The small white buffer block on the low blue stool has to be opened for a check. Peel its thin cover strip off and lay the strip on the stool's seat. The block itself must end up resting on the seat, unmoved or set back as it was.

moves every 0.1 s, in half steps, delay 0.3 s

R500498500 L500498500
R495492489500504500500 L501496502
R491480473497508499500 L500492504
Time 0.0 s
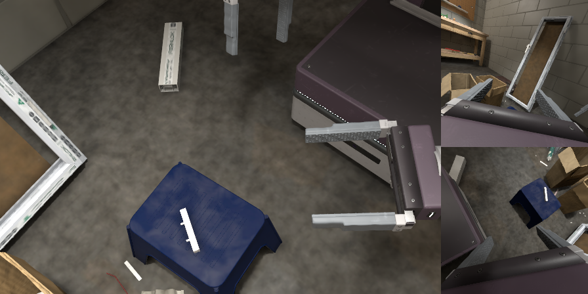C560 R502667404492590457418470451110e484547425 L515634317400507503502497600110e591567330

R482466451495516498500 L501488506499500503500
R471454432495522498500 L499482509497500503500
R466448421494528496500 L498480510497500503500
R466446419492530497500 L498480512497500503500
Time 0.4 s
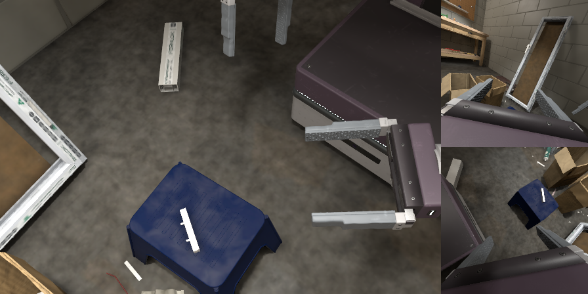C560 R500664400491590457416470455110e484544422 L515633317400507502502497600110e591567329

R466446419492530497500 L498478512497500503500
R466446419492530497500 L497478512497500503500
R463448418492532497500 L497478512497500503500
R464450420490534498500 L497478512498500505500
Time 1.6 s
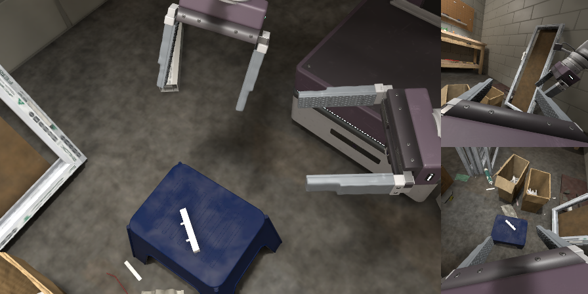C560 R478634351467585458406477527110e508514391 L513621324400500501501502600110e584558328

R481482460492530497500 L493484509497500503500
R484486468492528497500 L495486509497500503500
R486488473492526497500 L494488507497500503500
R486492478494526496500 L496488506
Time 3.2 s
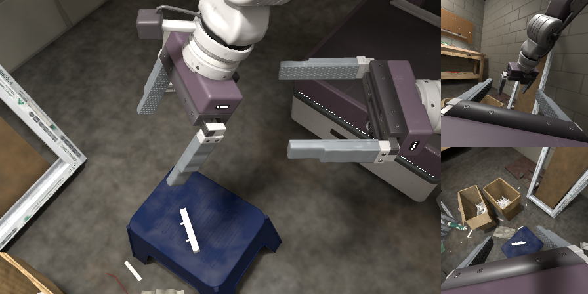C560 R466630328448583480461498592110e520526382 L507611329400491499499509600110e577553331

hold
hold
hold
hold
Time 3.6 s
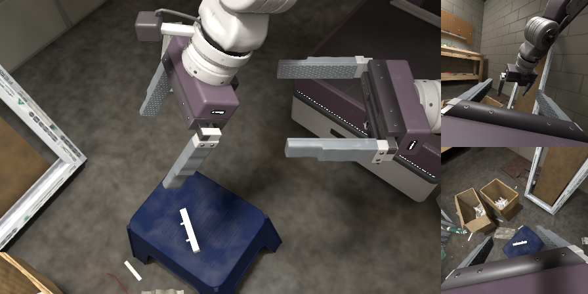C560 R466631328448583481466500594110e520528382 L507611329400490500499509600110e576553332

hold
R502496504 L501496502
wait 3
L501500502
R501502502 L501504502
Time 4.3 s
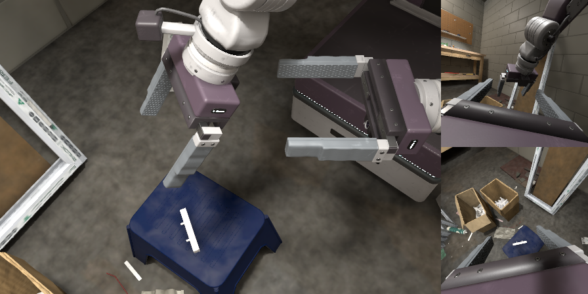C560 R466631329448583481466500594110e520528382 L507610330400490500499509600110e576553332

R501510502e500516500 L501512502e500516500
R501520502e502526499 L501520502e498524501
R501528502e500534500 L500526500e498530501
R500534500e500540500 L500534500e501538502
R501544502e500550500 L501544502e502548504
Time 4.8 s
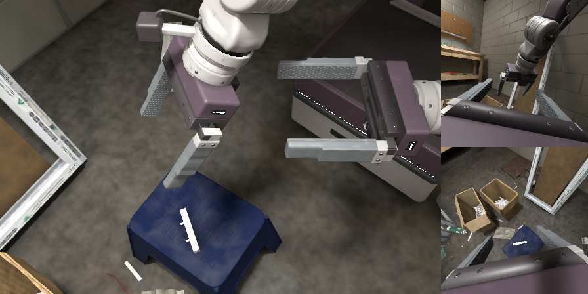C560 R466632329448583481466500594110e520529382 L507612330400490500499509600110e576555332

R501546502e500550500 L501544502e502548504
R501538502e500544500 L501540502e501542502
R500534500e500540500 L501536502e500540500
R501536502e500542500 L500536500e500540500
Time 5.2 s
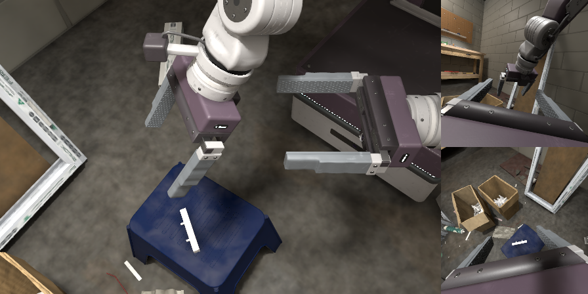C560 R466640329448583481466500594110e520537382 L507620330400490500499509600110e576563332

R501534502e500540500 L500534500e500538500
R501532502e500538500 L501534502e500536500
R501532502e500538500 L501534502e500536500
R501534502e500540500 L501534502e500538500
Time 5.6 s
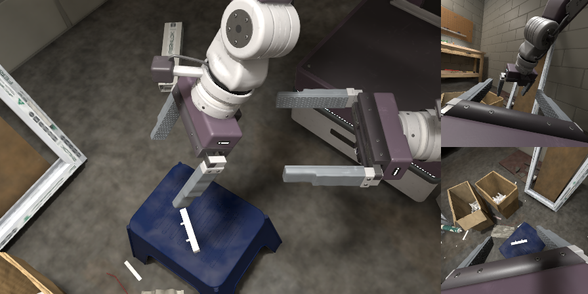C560 R466649329448583481466500594110e520546382 L507629330400490500499509600110e577572332

R500534500e500540500 L500534500e500538500
R500536500e500542500 L500536500e500538500
R501536502e500542500 L501536502e500540500
R501536502e502540499 L501536502e500540500
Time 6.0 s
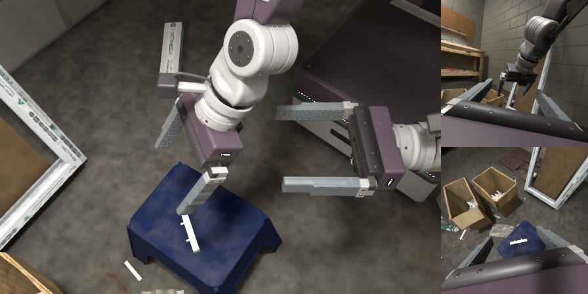C560 R466656329448583481466500594110e520554382 L507636330400490500499509600110e577579332

R501536502e502540499 L501536502e500540500
R501536502e500542500 L500536500e500540500
R501536502e500540500 L500536500e500540500
R501536502e500540500 L500536500e500538500
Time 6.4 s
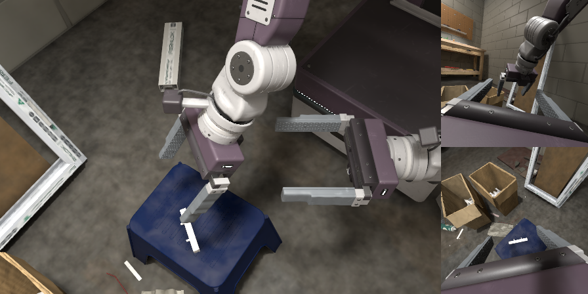C560 R466665329448583481466500594110e520562382 L507645330400490500499509600110e577588332

R501536502e502540499 L501536502e500538500
R500534500e502540499 L501534502e500538500
R500534500e502540499 L501534502e500538500
R501534502e500538500 L500534500e500538500
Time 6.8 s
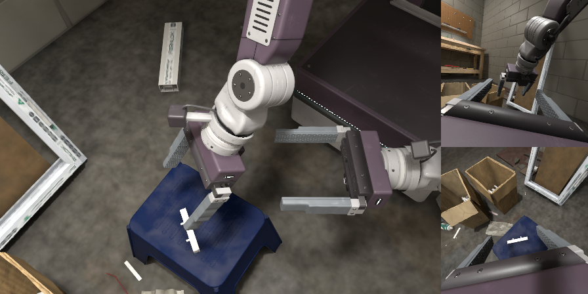C560 R466673329448583481466500594110e520570382 L507653330400490500499509600110e577596332

R501534502e500538500 L500534500e500536500
R501532502e500536500 L500532500e500534500
R501530502e502536499 L501530502e500534500
R501532502e502536499 L501532502e500536500
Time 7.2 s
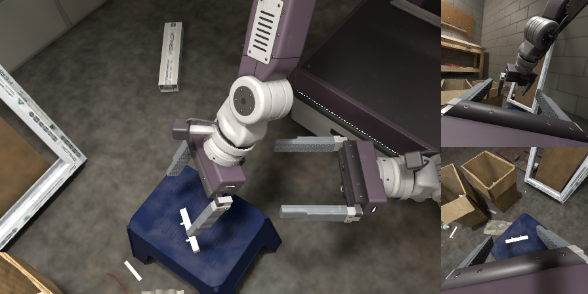C560 R466681329448583481466500594110e520578382 L507661330400490500499509600110e577604332

R500532500e502538499 L501534502e500536500
R500534500e500540500 L500534500e500538500
R500532500e500538500 L500532500e500536500
R501534502e502538499 L500534500e500536500
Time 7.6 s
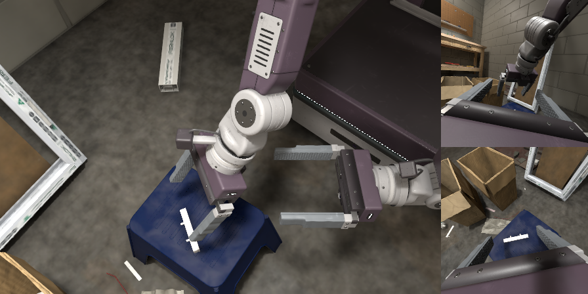C560 R466688329448583481466500594110e520586382 L507668330400490500499509600110e577611332

R501534502e502538499 L501534502e500538500
R501530502e502534499 L501530502e499534498
R501522502e500528500 L500524500e497526497
R501514502e500520500 L500516500e498518496
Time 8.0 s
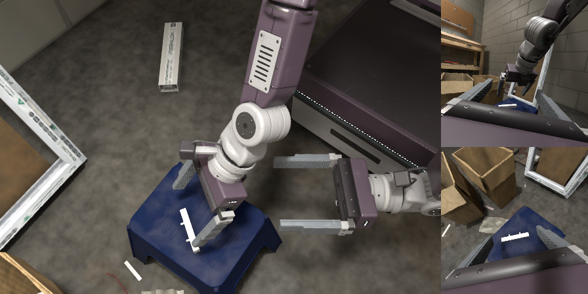C560 R466696329448583481466500594110e520593382 L507676330400490500499509600110e577619332

R501506502 L500504500498500501500
hold
hold
hold
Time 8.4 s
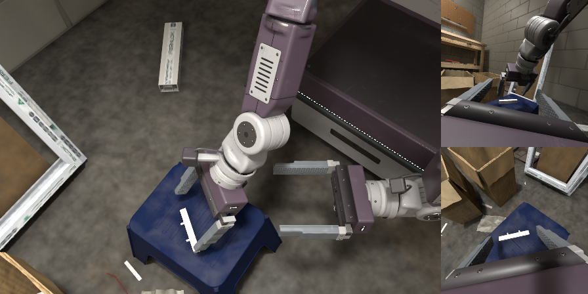C560 R466702329448583481466500594110e520599382 L507682330400490500499509600110e576624332

hold
R494512496500502504500
R489522489499502507500 L501500502
R486530488499502507500
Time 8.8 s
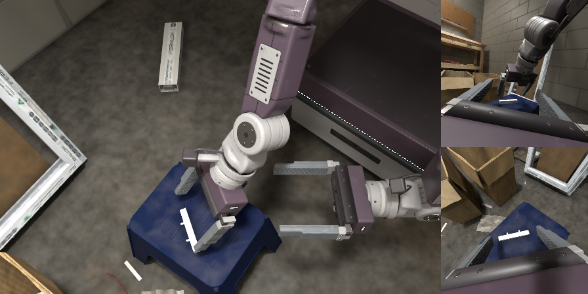C560 R466702329448583481466500594110e520599382 L507682330400490500499510600110e576625332

R484530487498500505500
R483526490498500505500
R486520493
R490514496
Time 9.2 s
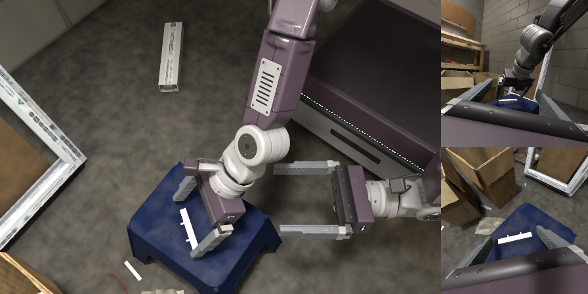C560 R463707327445581481467499594110e521606382 L507682330400490500499510600110e576625332

R493508499
R496504500
hold
hold
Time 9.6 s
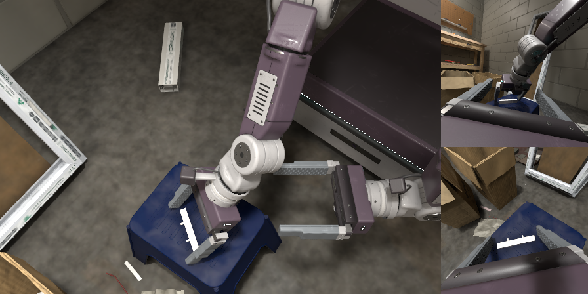C560 R460711325443580481467499594110e521616383 L507682330400490500499510600110e576625332

R500498500500500500460
R501498502500500500460
R503498501500500500460
R502498499499500498490
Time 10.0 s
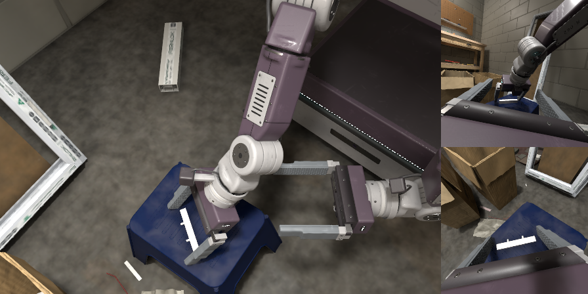C560 R460711325443580481467499594110e520618384 L507682330400490500499510600110e576625332

R500498500499500498490
R499498503498500501490
R501498502
R501498502500500500500
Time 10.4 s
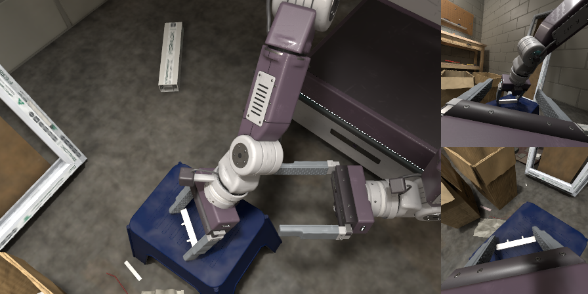C560 R460711325444580481467500594091e520618384 L507682330400490500499510600110e576625332

hold
hold
hold
R503490501 L502496499
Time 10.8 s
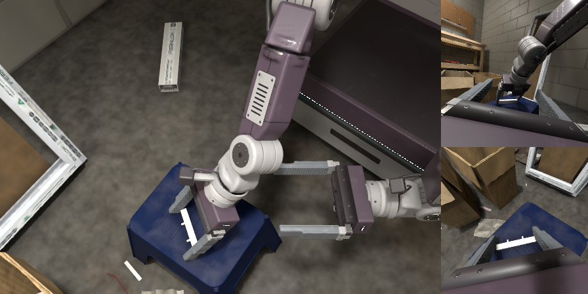C560 R460711325443580481467500594091e520617384 L507682330400490500499510600110e576625332

R503478501 L506494498498500501500
R504464500498504494500 L507492497497498503500
R510454502495508489500 L505490496495498504500
R523442503494512481500 L498490494493498505500
R536434504492518475500 L489490494493498505500
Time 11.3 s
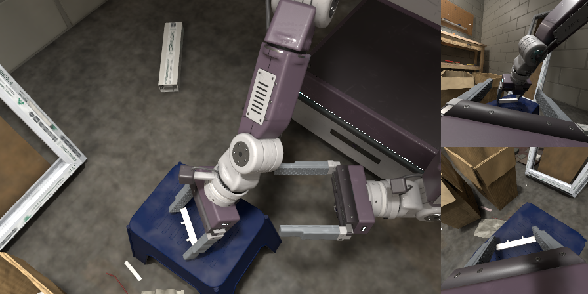C560 R460709325443580480467500594091e520615383 L507681329400490500499510599110e576624331

R553432501490520472500 L475492493493498505500
R565438499490518472500 L462494492493496505500
R565450500492516475500 L458498494493496505500
R559464501493514479500 L461502495494498502500
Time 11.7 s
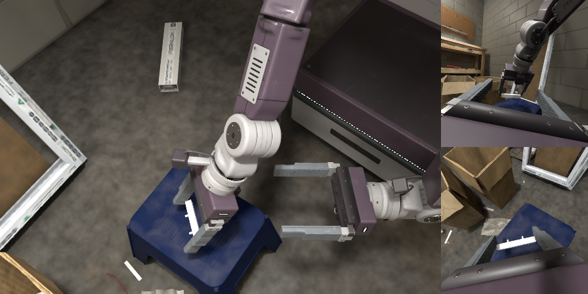C560 R465698325452585481476508597091e519599382 L507680328401487499497514599110e576625332

R548476499496510484500 L469502498496498502500
R536484498498506490500 L478502499498498501500
R520490500499502494500 L488500498
hold
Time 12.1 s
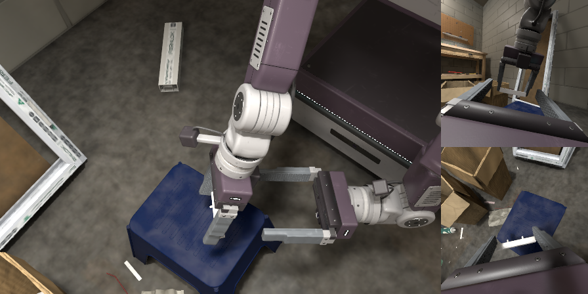C560 R477687325465591479490518598091e522584384 L498679327401483498495519598110e573628336

hold
L501500502
L498500501
L489504500498500501500
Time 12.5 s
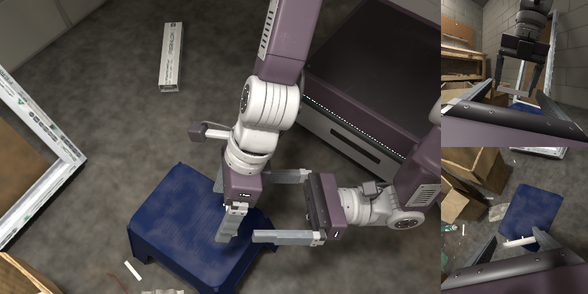C560 R482685325469593479494519598091e523581384 L495680326402482497494519598110e572629338

L480506500
L475508498
L475506498
L480504500
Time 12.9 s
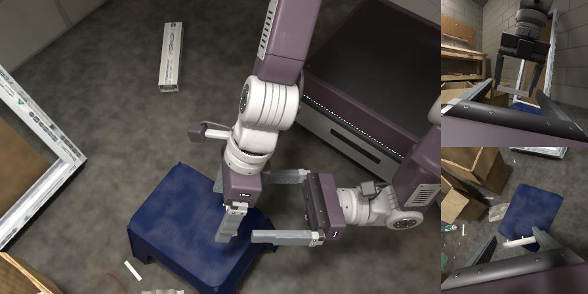C560 R482685325469593479494520598091e523581384 L494680326402482497494520598110e572630339

L487504499
L493500499
hold
hold
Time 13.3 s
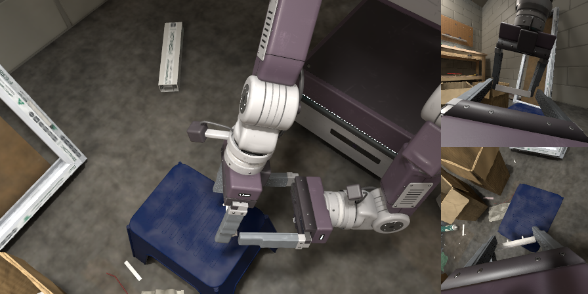C560 R482685325469593479494520598091e523581384 L489682326402482498494520598110e572634341

L500498500500500500476
hold
hold
hold
hold
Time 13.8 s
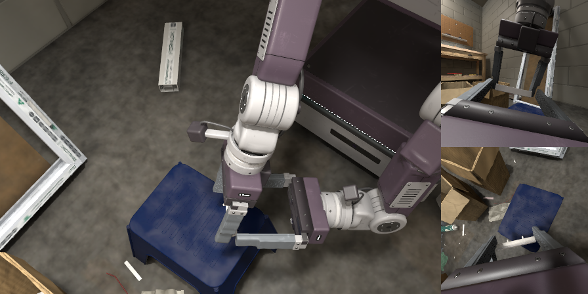C560 R482685325469593479494520598091e523581384 L488682326402482497494520598110e572634342

hold
L503498501500500500494
L507500501
L512502502
L520504500
L527504502
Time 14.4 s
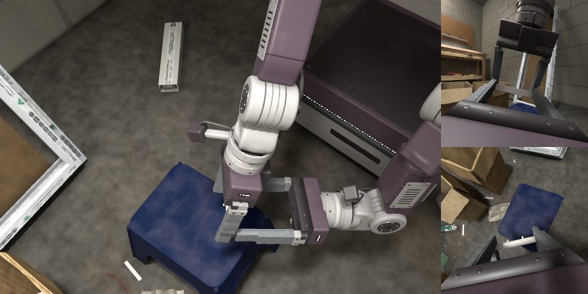C560 R482685325469593480494519598091e523581384 L488682326402482497494520598091e572634342

L536500502
L532494504
L519492503
hold
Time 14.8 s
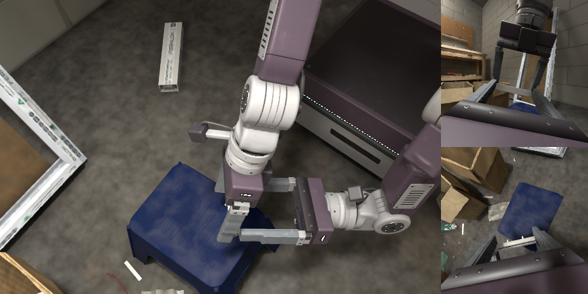C560 R482685325469593480494519598091e523581384 L491683326402482497494520598091e573634341

hold
hold
R479508502502496506500 L502498499499500494500
R456522504505492513500 L504498500500502485500
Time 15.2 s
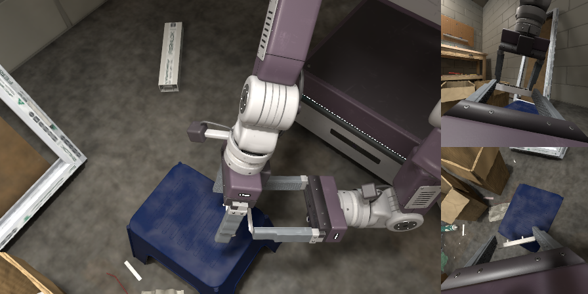C560 R482685325469593479494520598091e523581384 L495682326402482497494520598091e573632339

R434540504507486521500 L503496501502502473500
R423552502509482527500 L503498501503504466500
R429562502509480531500 L499504503501504462500
R444566500510480533500 L497508503501504462500
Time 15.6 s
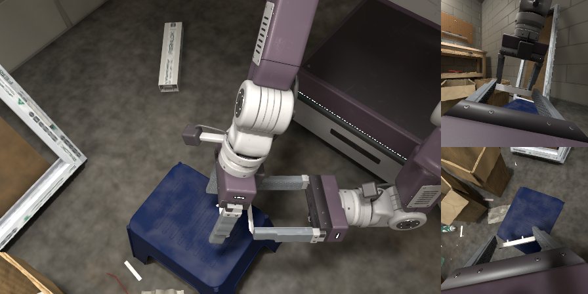C560 R477688325466592481490517598091e521585383 L496682326401487498495520598091e573628337

R464560498508482529500 L496508502501504467500
R480550498505484522500 L496508500502504473500
R490538498503490512500 L496508502500502480500
R497528499 L496504502501500487500
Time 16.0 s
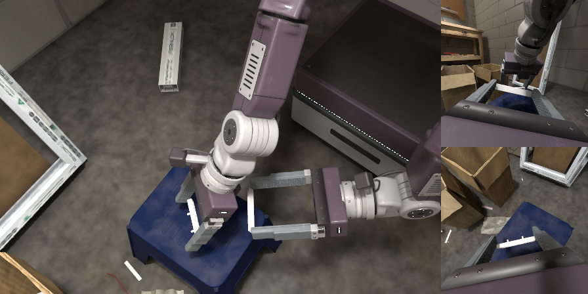C560 R463701325451585482474506596091e519603383 L496683327401514499502519598091e570611333

R499518498499500503500 L496502502501500493500
R500508500499500503519 L496500502500502496500
R500502500
hold
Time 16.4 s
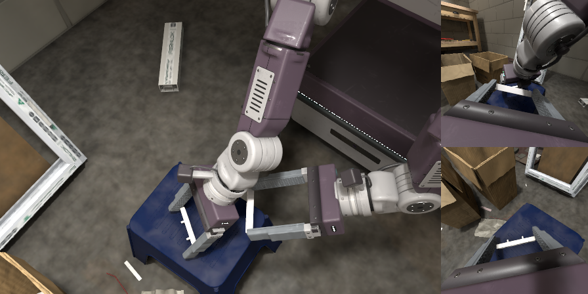C560 R460710325444581481467500594091e520615383 L495685327404529501506517598091e568603334

hold
hold
R501498502
hold
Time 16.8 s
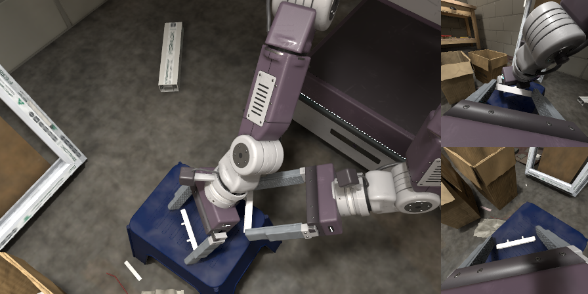C560 R460711325443580481467500594110e520617384 L495685327405531502508517598091e568602334

hold
R503494503 L500502500500500496500
R506488504 L498506501500500489500
R509482505 L494510501501502482500
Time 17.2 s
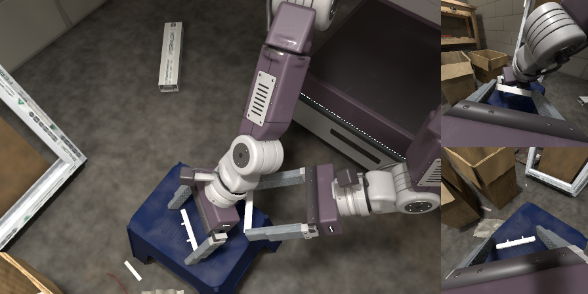C560 R460711325443580481467500594110e520617384 L495685327405531502508517598091e568602334

R512478508 L489514500501502476500
R512474512 L486522502502502469500
R512470517 L484528503502504464500
R509468520 L485530500502504464500
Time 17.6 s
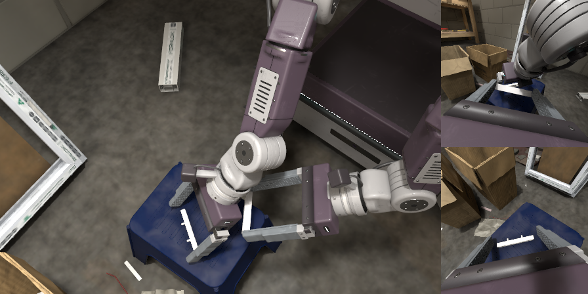C560 R461709326443580480467500594110e520613383 L493688327408540503510515598091e567599335

R505468522 L486530502502502464500
R499472524 L486530502500502465500
R497474523 L487528501500502470500
R496478521 L490522498501502476500
